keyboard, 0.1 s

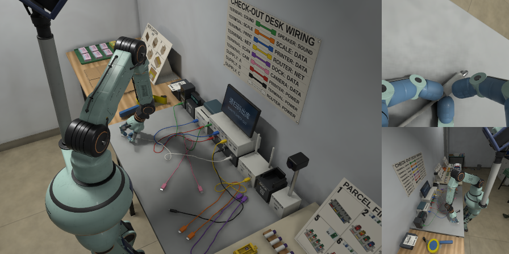R -334 1106 1267, -49 87 7, -32 -25 91, 10, tips 0 -11 133, 14 8 134, -9 6 134. Base. Camera 1112, 0 63 77, 100 0 0

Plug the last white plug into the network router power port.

> x10 thumb 0 2 -1 index 0 -1 -3 middle 3 -2 -2
